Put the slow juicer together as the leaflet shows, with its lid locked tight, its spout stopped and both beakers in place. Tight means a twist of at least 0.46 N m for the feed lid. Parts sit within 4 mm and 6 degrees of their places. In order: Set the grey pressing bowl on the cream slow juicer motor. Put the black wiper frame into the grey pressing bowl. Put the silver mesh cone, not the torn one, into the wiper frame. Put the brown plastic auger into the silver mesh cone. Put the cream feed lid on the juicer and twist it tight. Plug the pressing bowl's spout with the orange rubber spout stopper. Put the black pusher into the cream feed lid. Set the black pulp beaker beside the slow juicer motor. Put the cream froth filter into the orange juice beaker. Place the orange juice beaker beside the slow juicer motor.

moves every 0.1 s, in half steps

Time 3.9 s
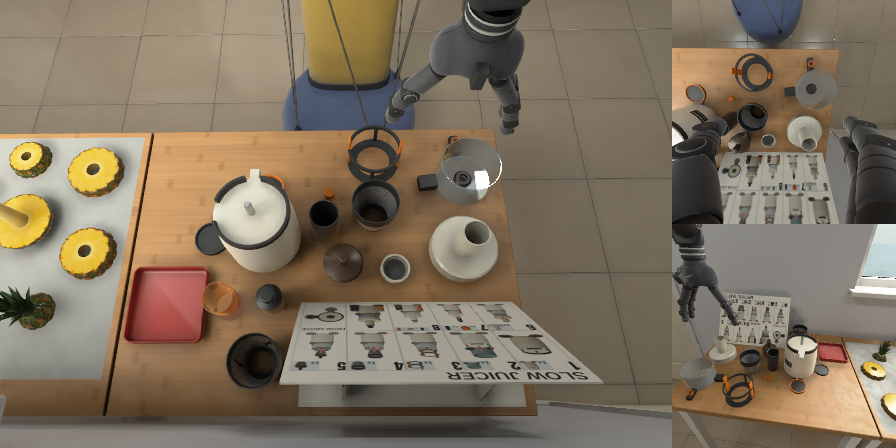C570 R543644345500600501600500495152t500412678i515587679m485587679e441525376

R561580525498504499500t500505502i500495502m500495502e555552468
R561584527t500499498i500500499m500500499e554552469
R559586527499504498500t500503501i500497501m500497501e556558470
R560588523t500498498i500501499m500501499e561562469
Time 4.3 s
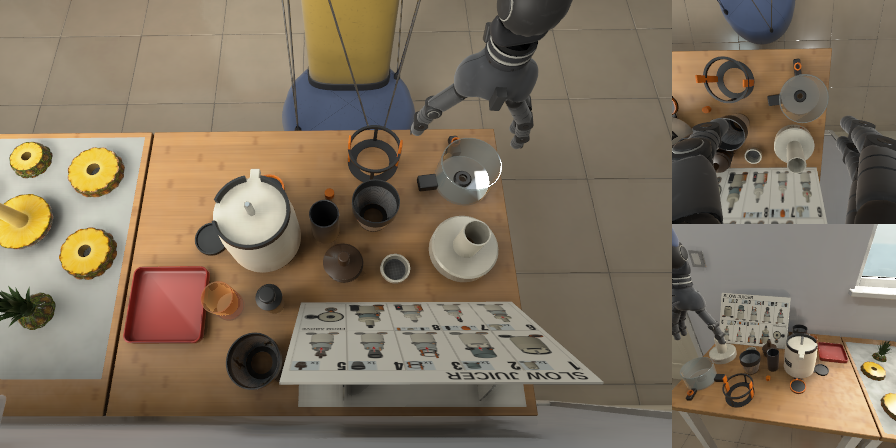C570 R556662350500600500600500492148t500414678i515584679m485584679e453535369

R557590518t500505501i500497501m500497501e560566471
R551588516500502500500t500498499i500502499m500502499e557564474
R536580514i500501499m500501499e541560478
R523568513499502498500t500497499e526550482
